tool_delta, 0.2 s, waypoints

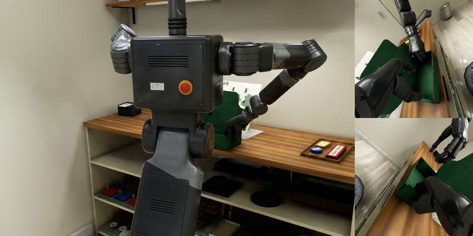R 246 506 1523, -3 99 13, -79 -11 60, 4, tips 16 38 123, 23 58 124, 6 57 124, -10 43 56, -22 42 51. L 101 405 1611, 11 99 1, -97 11 22, 62, tips 15 -8 125, 24 -86 126, 6 -86 125, -10 -41 66, -21 -39 60. Base. Camera 1367, -1 25 97, 100 3 0

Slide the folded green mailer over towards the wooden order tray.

R500500500500500500496t501517493i499493497m499492496r500500500l500500500 L500500500500500500499t500500500i500501500m500500500l500500498 B494460500
